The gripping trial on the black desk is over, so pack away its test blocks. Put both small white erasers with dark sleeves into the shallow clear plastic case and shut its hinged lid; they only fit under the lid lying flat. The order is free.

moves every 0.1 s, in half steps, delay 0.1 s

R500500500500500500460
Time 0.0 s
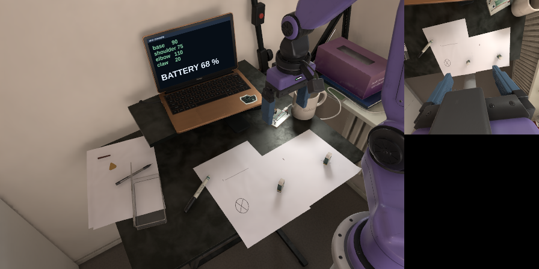C546 R537625384500600500588500548094e562521342

R498508498496498498460
R497520494491494495460
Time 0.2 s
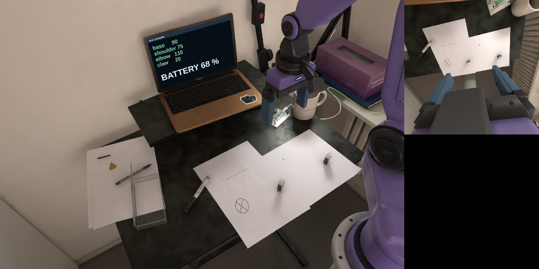C546 R537626384501600499587500548094e561521343

R493536489485490490500
R490550487479486487467
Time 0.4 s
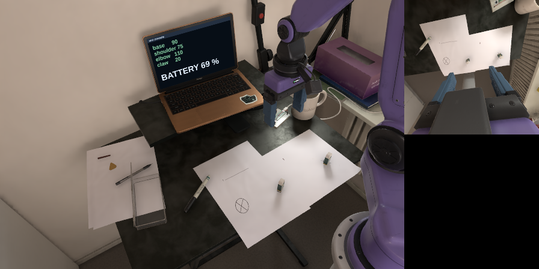C546 R537628383503600495586500551064e560522345

R490556485476484485500
R490558483474482483500
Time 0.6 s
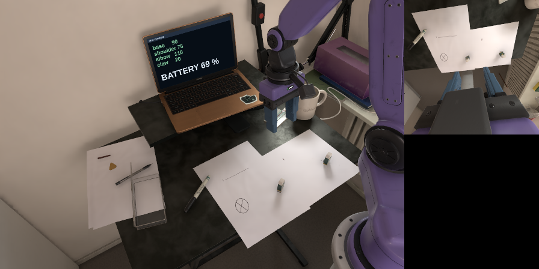C546 R535634381509599487583500556054e555524352

R490560483474482481500
R490560485476482479500
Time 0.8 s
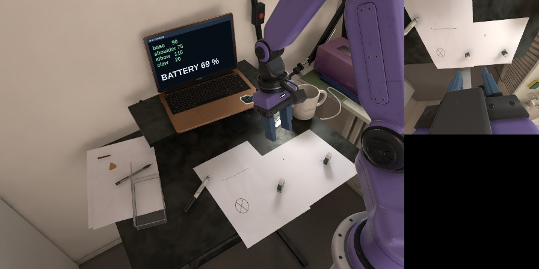C546 R534643379519595476578500563046e544531363

R490558485476482479500
R492558485478482479500
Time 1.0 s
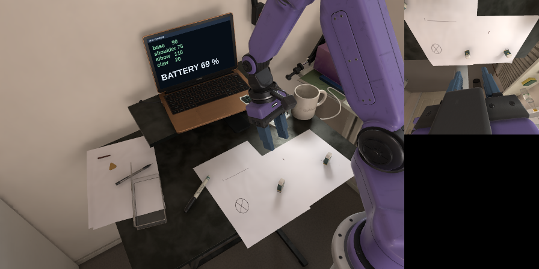C546 R533648378527592470575500567046e540535366

R492558485478484479500
R490558487479484477500
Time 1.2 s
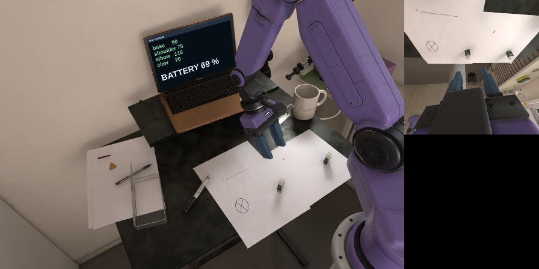C546 R532654376536586465570500572046e532542372

R489556489481482478500
R491552489483482478500
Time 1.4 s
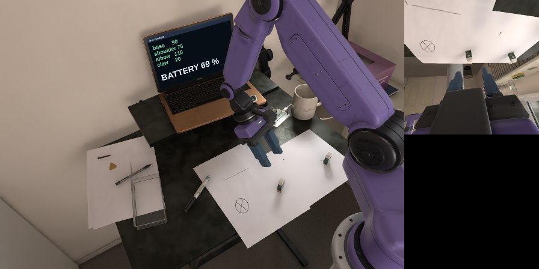C546 R531662374548578460564500577046e520555378

R493542491486486482500
R495530493492490487500
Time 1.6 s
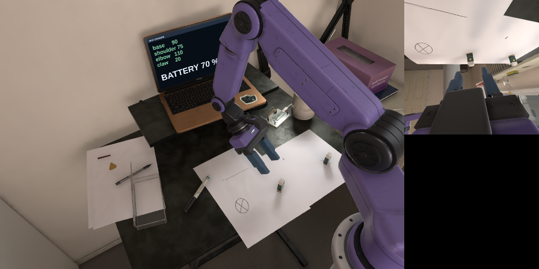C546 R530667373556571458559500581046e514563379

R498518496495496491500
hold
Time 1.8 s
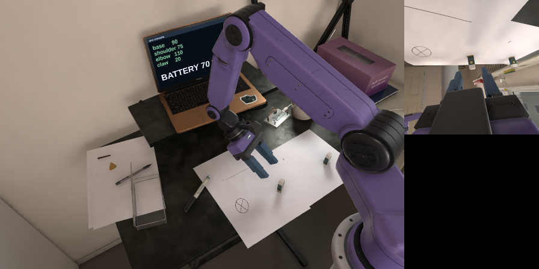C546 R530669372559569458558500582046e512566380

R500500500500500500500
hold
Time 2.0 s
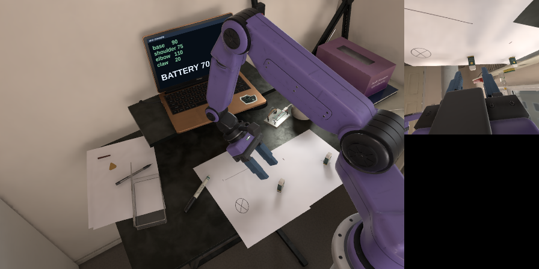C546 R530670372560568458558500582046e512567380

hold
R506508497500502500500
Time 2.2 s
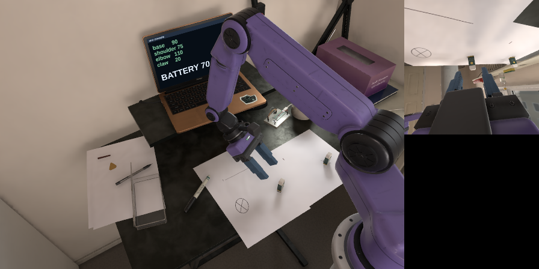C546 R530669372560568458558500582046e512567380

R515520492500504500500
R522530488500506500500
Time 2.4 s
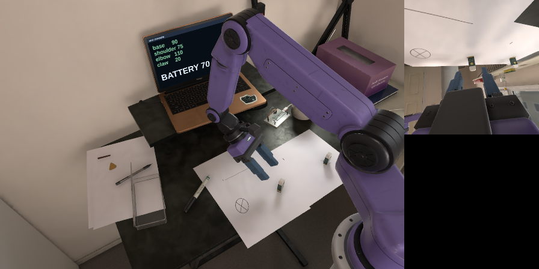C546 R531671372560568457558500581046e512568380

R524534487500506500500
R522532485
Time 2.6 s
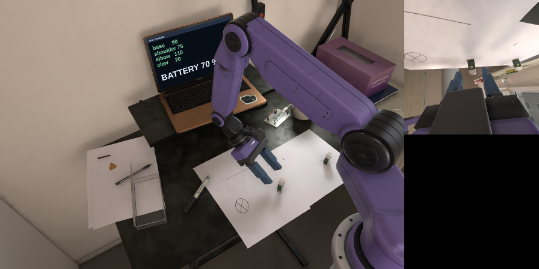C546 R534675370558568455561500579046e513571382

R520528486
R513518492
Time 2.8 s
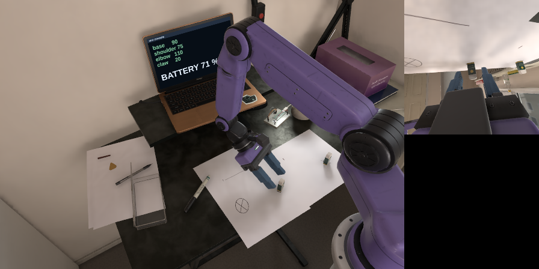C546 R536679368558568455561500579046e513574383

hold
hold
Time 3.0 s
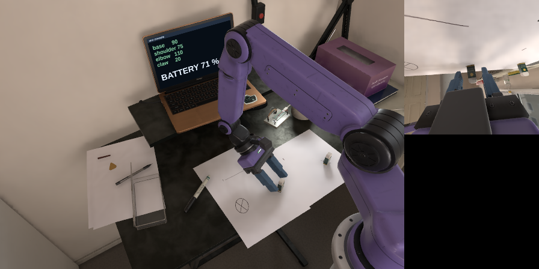C546 R537679368558568455561500579046e513575383

R500500500500500500467
hold
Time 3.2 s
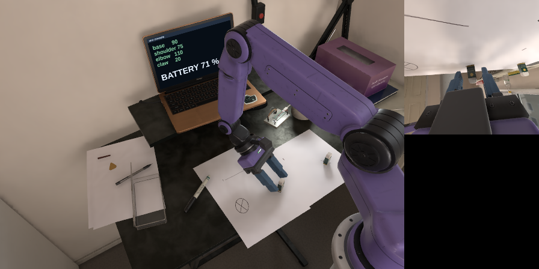C546 R537679368558568455561500579046e513574383

hold
hold
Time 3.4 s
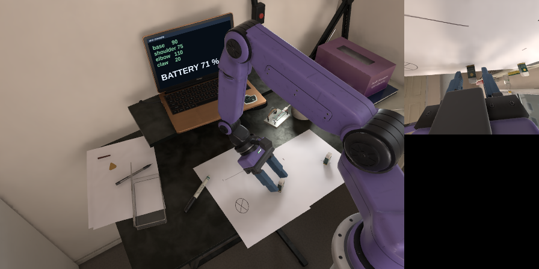C546 R537679368558568455561500579046e513575383

hold
hold
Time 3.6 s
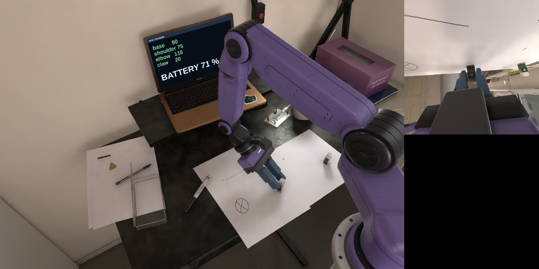C546 R537679368558568455561500579018e513575383

hold
R498492500
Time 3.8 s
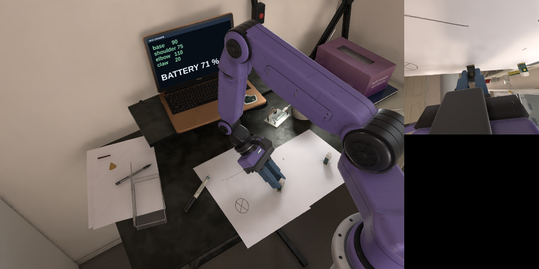C546 R537679368558568455561500579018e513575383

R496478500500500500494
R490464499
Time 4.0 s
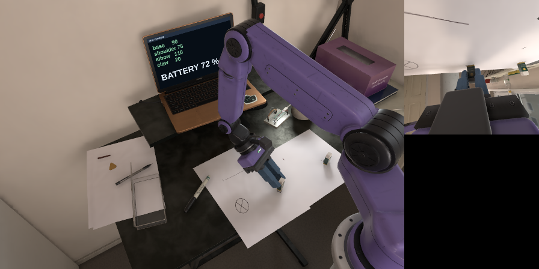C546 R537677368558568455561500579018e513572383

R482456498
R478460497
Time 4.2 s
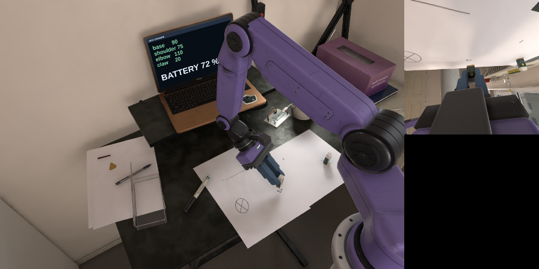C546 R535672368558568456561500579018e513568381

R480470496
R488482497
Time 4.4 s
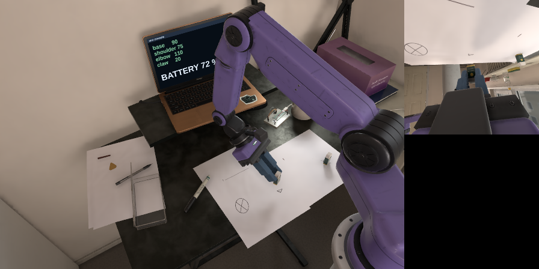C546 R532669367558568456561500579018e512565379

hold
hold
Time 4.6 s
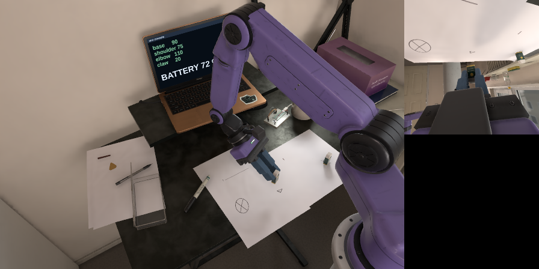C546 R532668367558568455561500579018e512564379

R498500502500500502500
R488498503503498506500
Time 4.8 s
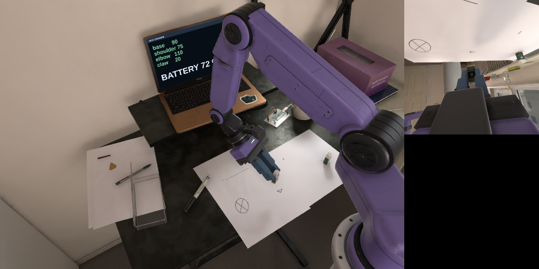C546 R532668367558568455561500579018e512564379

R476498501509494511500
R462496501514488518500
